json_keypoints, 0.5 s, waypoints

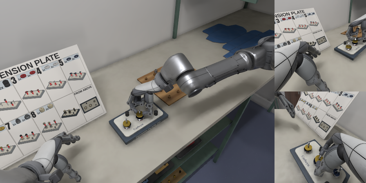R 541 -144 54, -14 30 -94, 91 42 0, 9, tips 17 33 122, 18 68 124, 7 48 70, -11 45 62. L 532 127 78, -6 -45 -89, -91 40 -15, 104, tips 9 10 133, 25 -112 135, 6 -113 135, -11 -113 131. Base. Camera 189 160 601, 56 -47 -68, -67 -74 -4
{"right": {"points": [557.6, -179.9, 167.1, 528.2, -149.8, 53.8, 554.4, -137.6, 53.9], "thumb": [16.8, 32.7, 121.7], "index": [18.0, 67.9, 124.3], "middle": [7.2, 47.7, 69.9], "ring": [-10.7, 45.4, 62.4]}, "left": {"points": [539.0, 181.6, 184.8, 476.1, 151.7, 69.2, 588.0, 102.3, 87.1], "thumb": [8.8, 9.9, 133.1], "index": [24.9, -112.5, 134.8], "middle": [6.5, -112.6, 135.3], "ring": [-11.4, -113.3, 131.3]}, "base": [0.0, 0.0, 0.000]}

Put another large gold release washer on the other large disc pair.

{"right": {"points": [557.7, -179.4, 165.5, 532.4, -147.4, 52.2, 550.5, -139.0, 52.3], "thumb": [17.2, 37.9, 120.4], "index": [18.3, 63.7, 122.7], "middle": [7.2, 47.7, 69.8], "ring": [-10.7, 45.0, 62.7]}, "left": {"points": [539.4, 181.4, 184.8, 476.2, 151.8, 69.2, 588.2, 102.4, 86.8]}}
